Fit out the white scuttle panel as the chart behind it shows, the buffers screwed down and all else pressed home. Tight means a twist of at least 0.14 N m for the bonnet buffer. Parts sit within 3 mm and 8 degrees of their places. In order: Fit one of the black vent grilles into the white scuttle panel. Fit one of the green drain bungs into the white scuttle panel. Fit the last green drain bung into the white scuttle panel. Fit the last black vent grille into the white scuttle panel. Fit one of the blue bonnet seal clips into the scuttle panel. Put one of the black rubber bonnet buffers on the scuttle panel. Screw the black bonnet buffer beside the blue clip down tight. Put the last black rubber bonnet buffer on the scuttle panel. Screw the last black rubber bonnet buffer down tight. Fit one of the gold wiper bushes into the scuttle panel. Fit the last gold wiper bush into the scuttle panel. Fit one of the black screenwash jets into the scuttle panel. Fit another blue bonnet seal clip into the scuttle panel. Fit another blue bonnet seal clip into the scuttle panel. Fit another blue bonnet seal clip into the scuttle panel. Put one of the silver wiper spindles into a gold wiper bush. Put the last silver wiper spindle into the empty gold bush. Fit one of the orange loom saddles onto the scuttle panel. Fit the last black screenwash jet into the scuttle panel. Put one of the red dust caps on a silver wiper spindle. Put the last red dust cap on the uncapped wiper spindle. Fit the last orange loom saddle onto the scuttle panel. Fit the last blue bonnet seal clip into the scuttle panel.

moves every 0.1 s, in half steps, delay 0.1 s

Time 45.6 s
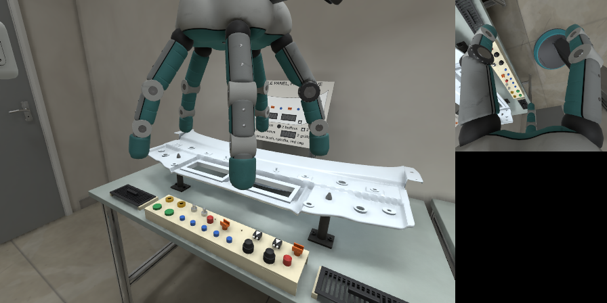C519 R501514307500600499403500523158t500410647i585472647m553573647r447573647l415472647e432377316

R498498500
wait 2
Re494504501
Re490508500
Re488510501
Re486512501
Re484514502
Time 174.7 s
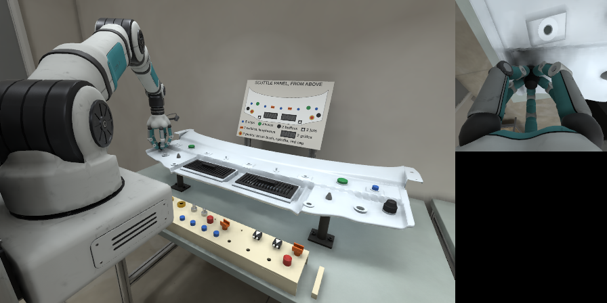C519 R421579501500600500485500401023t500481646i518494646m511516646r488516646l481494646e432479405

hold
hold
R501502496500542500500
R501502496500586500500
R501502496500602500500
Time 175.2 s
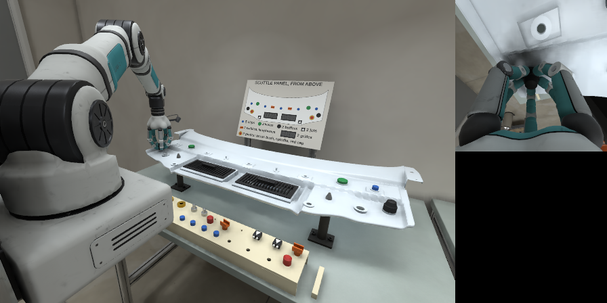C519 R421579501500600500456500410023t500481646i518494646m511516646r488516646l481494646e432480405

R501502496500604500500
R501502496500604500500
R501502496500604500500
R501502496500604500500
R501500496500606500500
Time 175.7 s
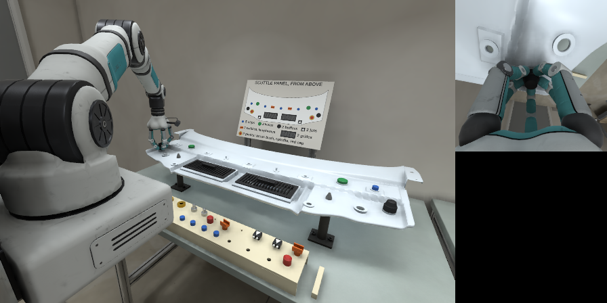C519 R421580500500600500401500487023t500481646i518494646m511516646r488516646l482494646e432479405

R501500496500606500500
R501500498500604500500
R501500498500604500500
R501500498500604500500
R501500498500604500500
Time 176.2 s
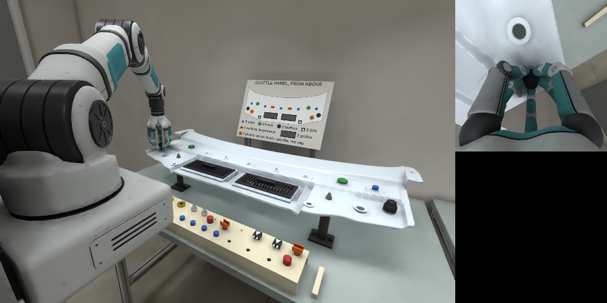C519 R421580500500600500434500575023t500481646i518494646m511516646r488516646l482494646e432480405

R501500498500604500500
R501500498500604502500
R501500498500604502500
R501498498500604500500
R501498498500604500500
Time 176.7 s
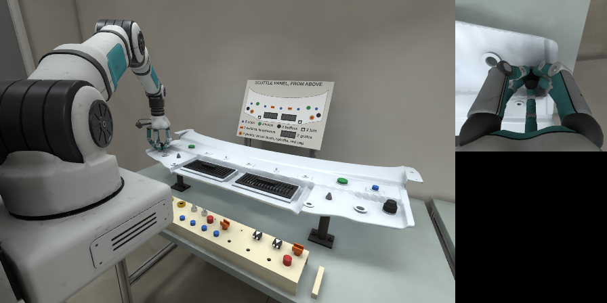C519 R421580500500600500526500597023t500481646i518494646m511516646r488516646l482494646e432480406

R503498497500604500500
R503498497500604502500
R503498497500604502500
R503498495500602500500
R503498495500602500500
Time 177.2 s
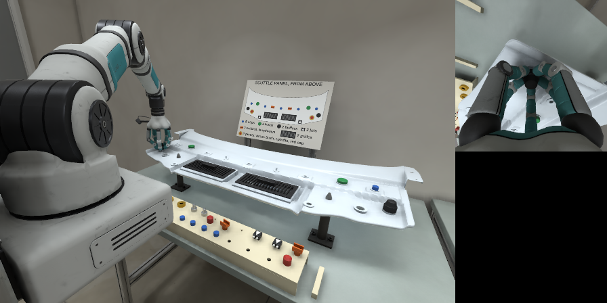C519 R421580501500600500595500532023t500481646i518494646m512516646r488516646l482494646e432480406

R503498495500604500500
R503498495500604500500
R503498495500602500500
R503498495500602500500
R503496495500604500500
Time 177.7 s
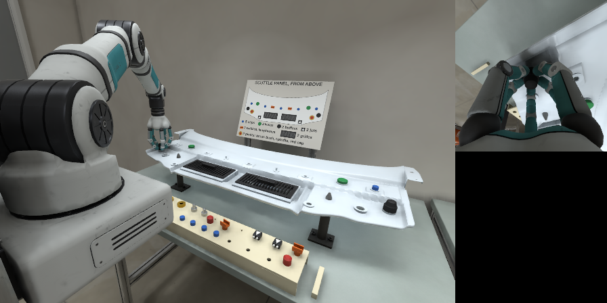C519 R421580501500600500579500439023t500481646i518494646m511516646r488516646l482494646e432480406

R503496495500602500500
R501496496500576500500
R501496496500534500500
hold
Ri466511473r520466467l534515471
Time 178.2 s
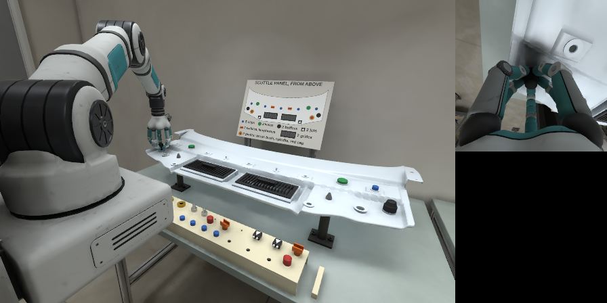C519 R421580501500600500537500407023t500481646i518494646m511516646r488516646l481494646e432480406

Rt500524484i468511475m479473474r521468469l533514473
Rt500512493i483506490m489485490r510482488l518508489
Rt500499500i499500500m500499500r500499500l501500500
Ri501500500m500501500r499500500l499500500
R501498496m500501500r500501500
Rt500500499r500500499l500501499
Ri500500499m500501499r500501499l500500499
Rt500496499i504499499m503504499r497504499l496499499
Rt500495500i506499500m504505500r496505500l495499500
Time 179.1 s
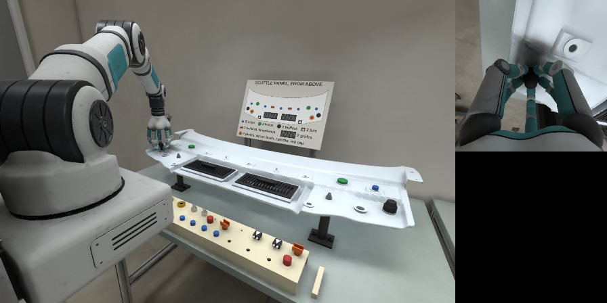C519 R421580500500600500537500407030t500477646i521493646m513518646r486519646l478492646e432480406

Rt500495500i506499500r497503500l495500500
Rt500498501i503499501m501502501r499501501l498500501
R501496498500472500500
R501496498500430500500
R501498498500404500500
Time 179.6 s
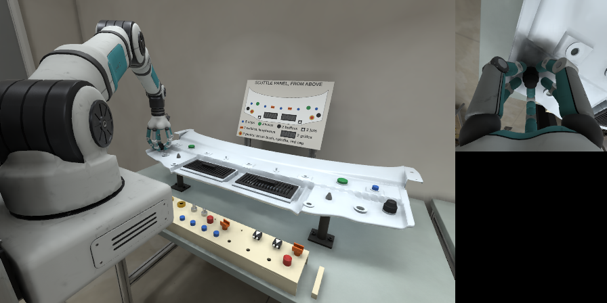C519 R421580500500600500559500419038t500473647i526491647m516522646r484522647l474492647e432480406

R499498496500396500500
R499498496500396502500
R501496498500396502500
R503496497502394500500
R501498498502394500500
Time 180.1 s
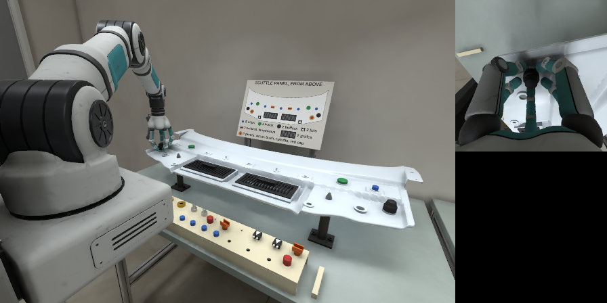C519 R421580500500600500600500506038t500473647i526491647m516522646r484522647l474492647e432479405

R499498496500396500500
R499498496498396500500
R501496498500396500500
R501496498500396500500
R501496496500394500500
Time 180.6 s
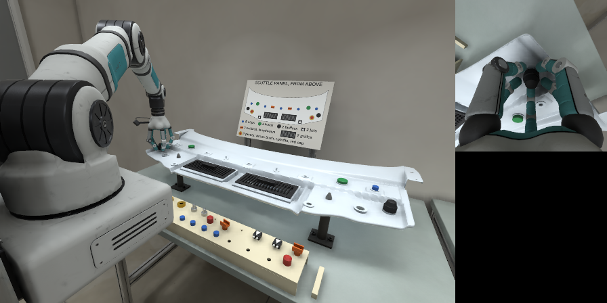C519 R421580500500600500549500587038t500473647i526491647m516522646r484522647l474492647e432480406

R499498496500394500500
R501498498500396500500
R501498498500396500500
R501498498500396500500
R499496496500394500500
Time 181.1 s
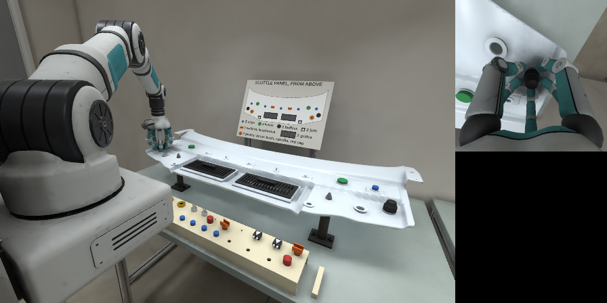C519 R421580500500600500453500589038t500473647i526491647m516522646r484522647l474492647e432480406

R499496496500394500500
R501498498500396500500
R501498498500396500500
R501498498500396500500
R501496496500396500500
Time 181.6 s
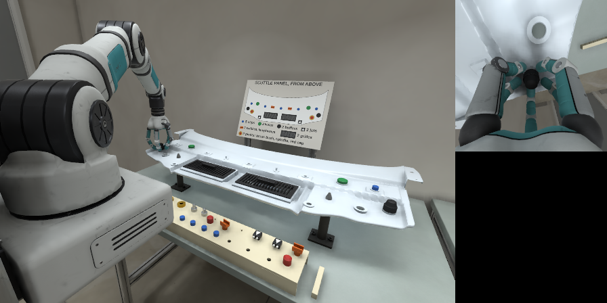C519 R421580500500600500400500508038t500473647i526491647m516522646r484522647l474492647e432480406

R501498496500418500500t500503500i497501500m498497500r503497500l504501500
R500498498500460500500t500505500i495502500m498496500r504495500l505502500
Rt500505500m497496500l505502500
R501496496t500505500i495502500m497496500r504495500l505502500
Rt500505500i495502500m497496500r502497500l505502500
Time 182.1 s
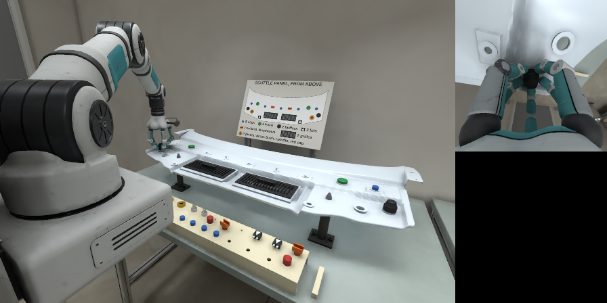C519 R421580500500600499404500471028t500478647i521493647m513518647r487518648l479493647e432480406

Rt500501500i495502500m497496500r501499499l501500499
Rt500505497i493502496m496494496r506492495l509503495
Rt500516490i479507486m487481486r516479484l524507485
Rt500522487i473509480m483476480r520473478l531510479
Rt500523486i470510478m481475478r521471476l533510477
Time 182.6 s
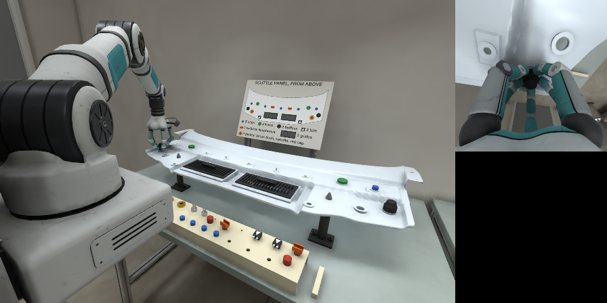C519 R421580500500600499404500471024t500481646i518494646m512516646r488516647l481494646e432480406

R501496498502524501500t500520488i474508482m483478482r519475480l529509481
R501496496502566500500t500522486i471509479m481475479r521472476l532510477
R501496496500596500500t500519488i474509482m483478482r518475480l528509481
R501496498500604500500t500521487i473509480m482477480r519473478l530509479
R501496498500604500500t500525484i468511475m479473475r522469473l535511474
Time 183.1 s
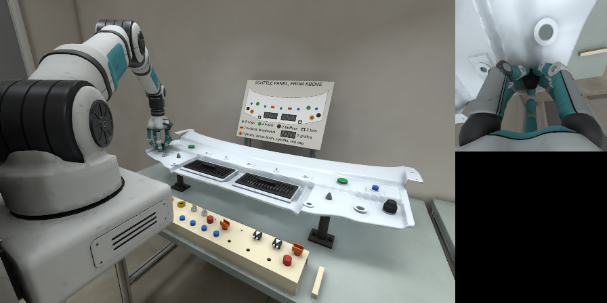C519 R421580500500600500406500533023t500481646i518494646m512516646r488516647l481494646e432480405

R501496498500606500500t500527482i465512472m477470471r524467469l537512470
R501496498500606500500
R501496498500604500500l537511470
R501496498500604500500i465512471m476471471r523467469
R501496498500606500500
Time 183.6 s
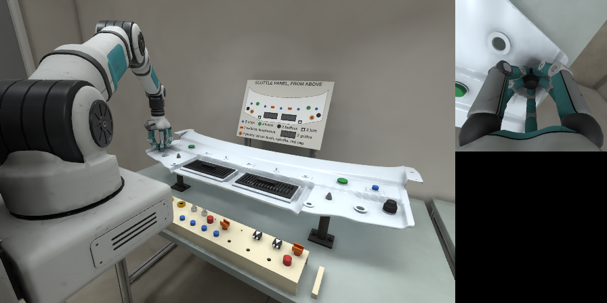C519 R421580500500600500477500597023t500481646i518494646m512515646r488516647l482494646e432480406

R501496498500606500500
R501496498500604500500
R501496496500604500500
R503496495500606500500
R503496495500606500500
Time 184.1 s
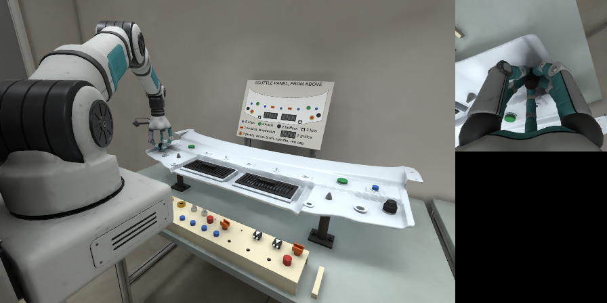C519 R421580500500600500570500572023t500481646i518494646m512515646r488516647l482494646e432480406

R503496495500606500500
R503496495500604500500
R503496495500604500500
R503496495500606500500
R503496495500606500500
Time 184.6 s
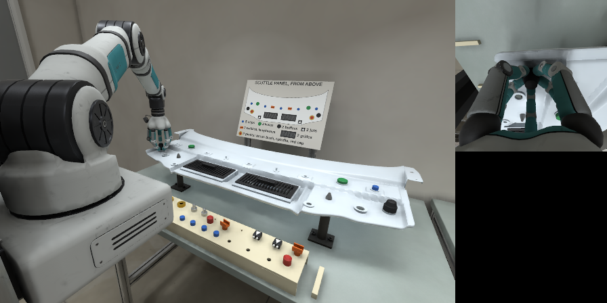C519 R421580501500600500598500480023t500481646i518494646m512515646r488516647l481494646e432480406

R501496496500604500500
R501496496500604500500
R501496496500606500500m475472471
R503496495500586500500
R501496496500542500500
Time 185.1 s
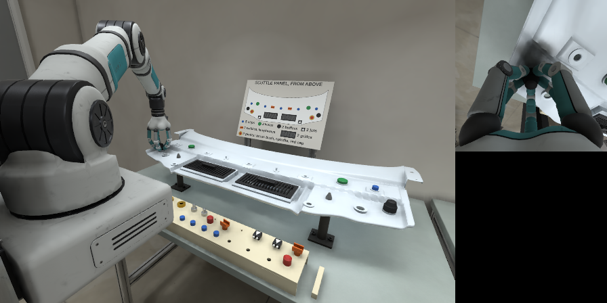C519 R421580501500600500541500409023t500481646i518494646m511516646r488516647l481494646e432480406

R501496496500512500500
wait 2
Rt500516491i479507486m485483486r515480485l523507486
Rt500502499i498501499m498498499r502498499l503501499
Rt500499500i501500500m500501500r500501500l499500500
R501496496
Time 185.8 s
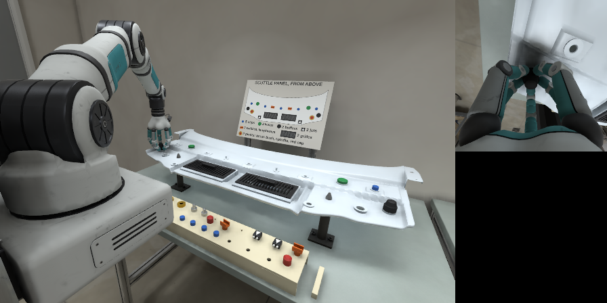C519 R421580501500600500536500407027t500479646i520493646m513517646r487518647l479493647e432480406

Rt500500499m500500499r500500499l500500499
Rt500500499i500500499m500500499r500500499l500500499
Rt500497499i503499499m502503499r498503499l497499499
Rt500495500i505498500m503505500r497505499l495499499
Rt500494501i506498501r497504500l495499500
Rt500497501i503499501m502502501l497499501
R501498498500480500500r500501501
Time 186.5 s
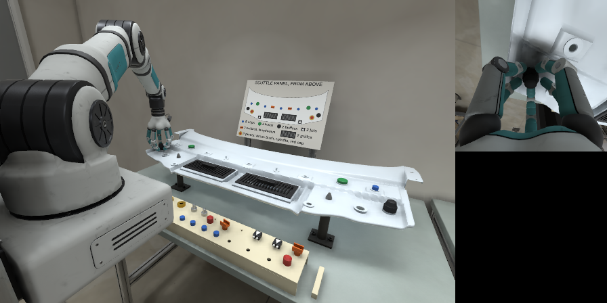C519 R421580500500600500536500407038t500472646i525491646m516522646r484522646l474492646e432480406

R501498498500438500500
R501498496500406500500l501500500
R501496496500396500500
R500496498500394500500
R500498498500396500500
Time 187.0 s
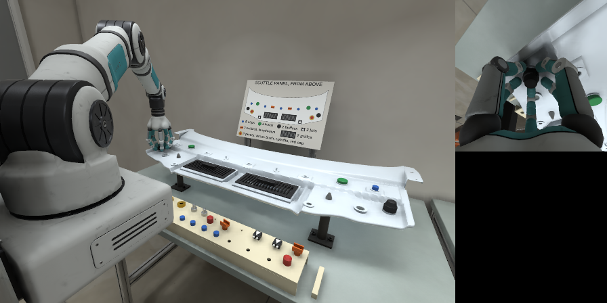C519 R421580500500600500593500463039t500473647i526491647m516522646r484522647l474492647e432480406

R501498498500396502500
R501498496500394502500
R501496496500394500500
R500496498500396500500
R501498498500396500500
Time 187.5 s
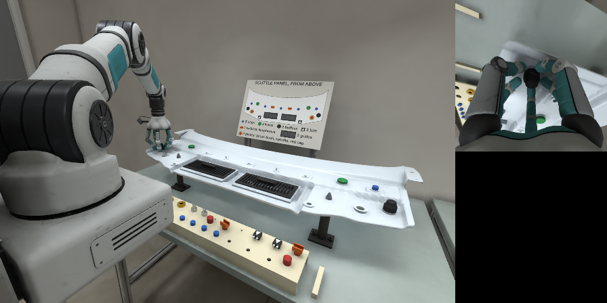C519 R421580500500600500582500558039t500473647i526491647m516522646r484522647l474492647e432480406

R501498498500396500500
R501498496500396500500
R501498496500394500500
R501496498500394500500
R500496498500396502500
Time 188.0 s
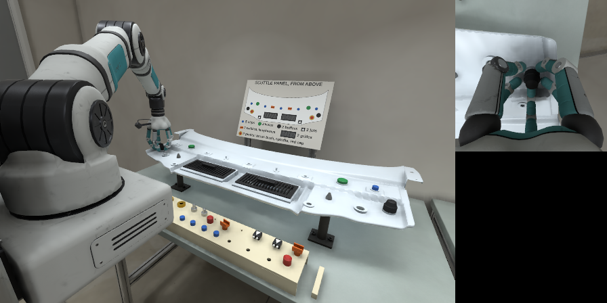C519 R421580500500600500495500600039t500473647i526491647m516522646r484522647l474492647e432480406

R499498496500396502500
R501498496500396500500
R501496498502396500500
R501496498500394500500
R501496498500394500500
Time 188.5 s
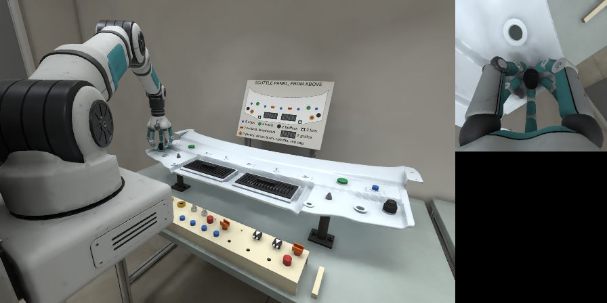C519 R421580500500600500413500550039t500473647i526491647m516522646r484522647l474492647e432480406

R500498498500396500500
R499498496500396500500
R501498496502412500500t500503500i498501500m498498500r502497500l503501500
R501498496502452500500t500505500i496502500m497497500r503495500l505502500
Rt500505500i495502500m497497500r503495500l505502500
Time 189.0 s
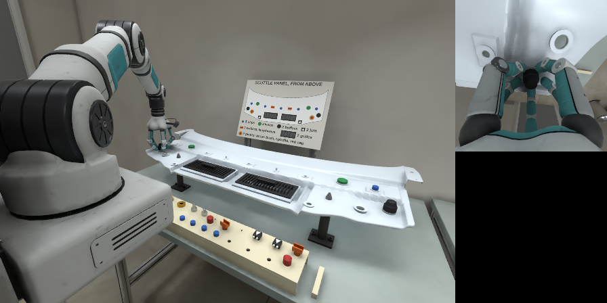C519 R421580500500600500404500472034t500475647i524492647m515520646r485520647l477492647e432480405

Rt500505500i495502500m497496500r504495499l505502500
Rt500505500i495501500m497496500r504495499l506502500
Rt500503500i495501500m497496500r501499499l501500499
Rt500504498i495502498m497496498r504495497l506502497
Rt500515492i480507488m488483488r513482487l521507487
Rt500521486i472509479m483476480r519474479l530510479
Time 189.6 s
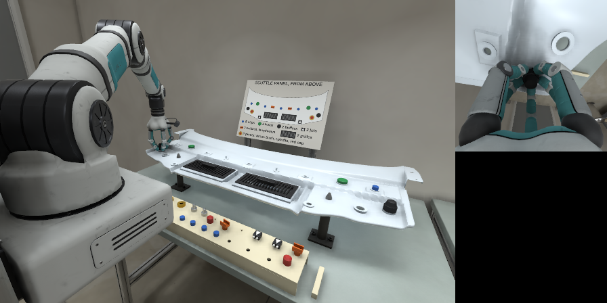C519 R421580500500600500404500472026t500479647i519494647m512517647r487518647l480493647e432480406

Rt500520487i473509480r518475480l529509480
R501496498500516500500i474509482m484478482r517476481
R501494498500558500500t500519489l528509481
R501496498500592500500
R501496498500602500500t500521487i472510479m482476479r519474478l531510478
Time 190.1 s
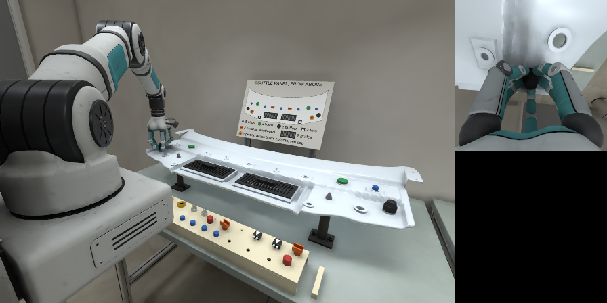C519 R421580500500600500400500501023t500481646i518494646m512516646r488517646l481494646e432480406

R501496498500604500500t500524484i468511475m480473475r521470474l534511474
R501496498500606500500t500527482i465512471m478470471r523468470l537512470
R501496498500606500500r522468470
R501494498500606500500t500526482
R501494498500604500500l536511471
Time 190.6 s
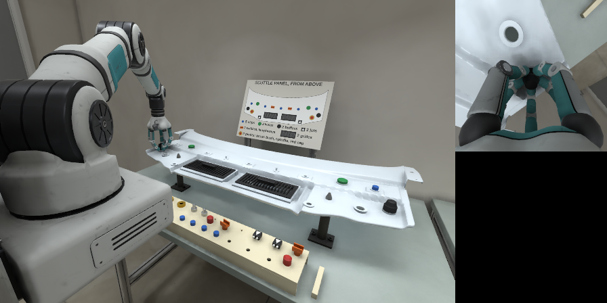C519 R421581500500600500446500584023t500481646i518494646m512516646r489516646l481494646e432480406

R501494498500604500500
R501494496500606500500
R501494496500606500500
R503494495500604500500
R503494495500604500500
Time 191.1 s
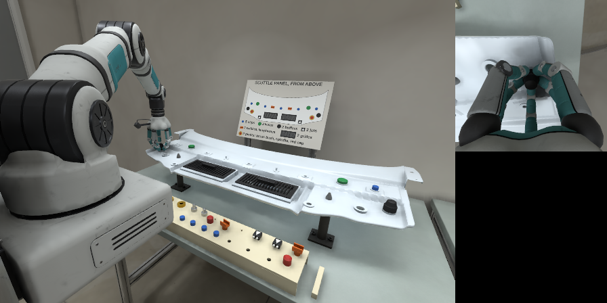C519 R421581500500600500542500591023t500481646i518494646m512516646r489516646l481494646e432480406

R503494495500606500500
R503494495500606500500
R503494495500604500500
R501494496500604500500
R501494496500606500500
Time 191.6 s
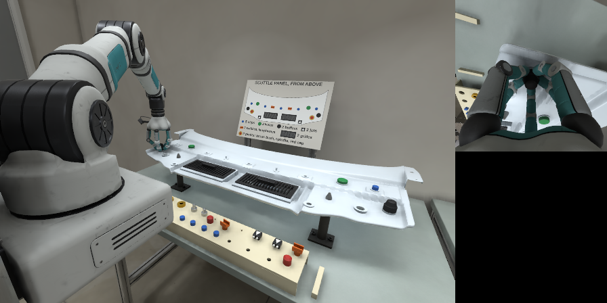C519 R421581501500600500599500514023t500481646i518494646m512516646r489516646l481494646e432480406

R503494495500606500500
R503494495500604500500
R501494496500604500500
R501494496500606500500
R501494496500592500500
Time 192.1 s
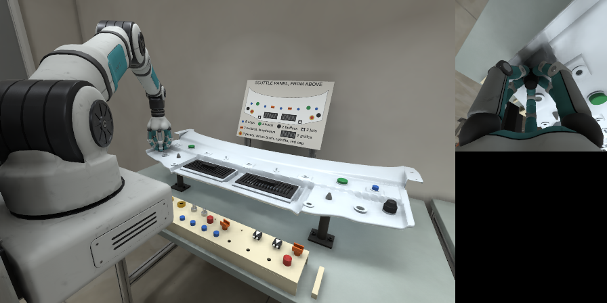C519 R421581501500600500565500424023t500481646i518494646m512516646r488516646l481494646e432480406

R501494496500552500500
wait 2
R501494496500500500500t500524485i468512475m479473475r520471475l533511475
Rt500511494i484506491m489487491r510486491l517506491
Rt500499500i499500500m500499500r500499500l501500500
Ri501500500m501500500r500501500l499500500
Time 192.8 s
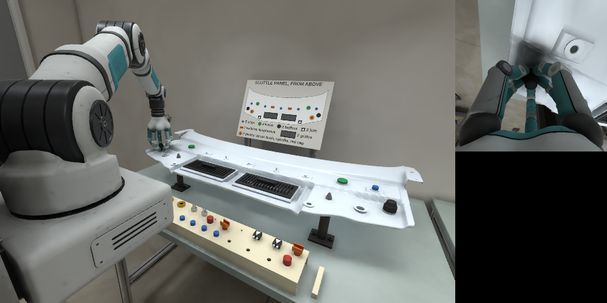C519 R421581501500600500537500407024t500480646i519494646m512516646r488516647l481494647e432480406

R501496496
Rt500500499i500500499m500500499r500500499l500500499
Rt500499499i501500499m500501499r499501499l499500499
Rt500496499i505499499m502504499r497504499l495499499
Rt500495500i506499500m503505500
Rr498503500l496499500
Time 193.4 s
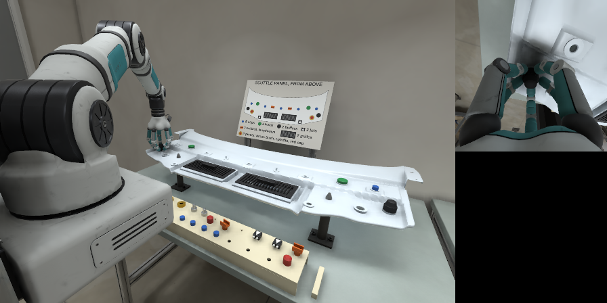C519 R421580500500600500537500407034t500474646i524492646m515520646r485520646l476492646e432480406

R501498498500498500500i502500501r499502501
R501498498500468500500t500500501
R501498498500426500500
R499498496500402500500
R499498496500396500500
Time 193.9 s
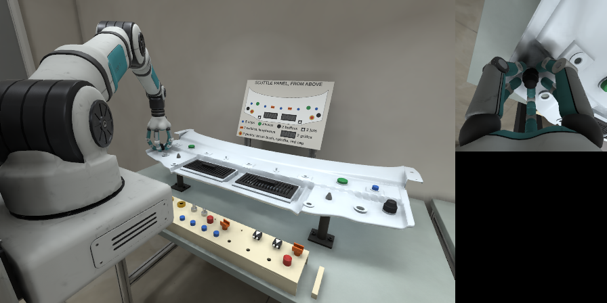C519 R421581500500600500575500434039t500473647i526492647m516522646r484522647l474492646e432480406

R501496498500396502500
R501496498500396502500
R501498498500394500500
R501498496500394500500
R501498496500396500500
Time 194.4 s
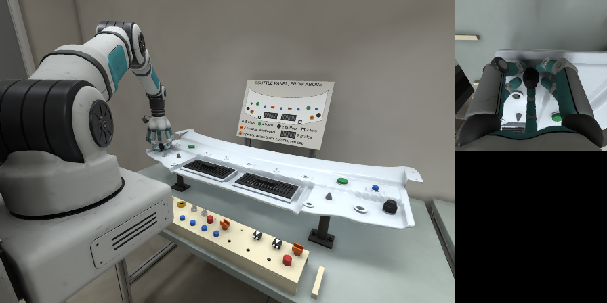C519 R421581500500600500596500527039t500473647i526492647m516522646r484522647l474492646e432480406

R501496498500396500500
R500496498500394500500
R499498496500394500500
R501498496500396500500
R501496498500396502500
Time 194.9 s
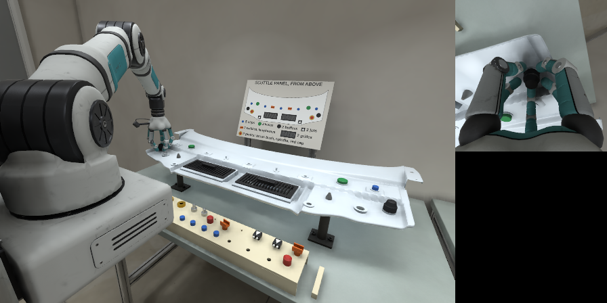C519 R421581500500600500529500596039t500473647i526492647m516522646r484522647l474492646e432480406

R501496498500396502500
R501498498500396500500
R501498496500394500500
R499498496500394500500
R500496498502396500500
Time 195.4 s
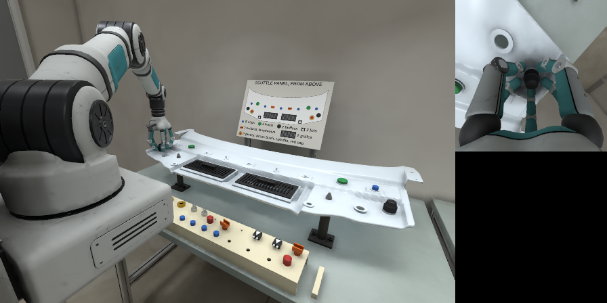C519 R421581500500600500435500576039t500473647i526492647m516522646r484522647l474492646e432480406

R501496498502396500500
R501498496500396500500
R501498496500396500500
R501498498500396500500t500501500i499500500r500499500
R501496498500422500500t500505500i496501500m498498501r502496500l503501501
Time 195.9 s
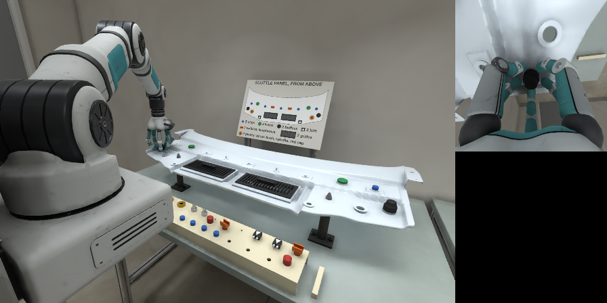C519 R421581500500600500401500487038t500473647i526492647m516522646r484522647l474492646e432480406

R499496496500466500500t500506500i495501500m498497501r503496500l504501501
Rt500506500i494502500m497496500r503496500l504501500
Rt500506500i494502500m496495500r503496500l506502500
R501498498t500501500i494502500m496495500r503496500l506502500
Rt500500499i499500500m497495500r501499500
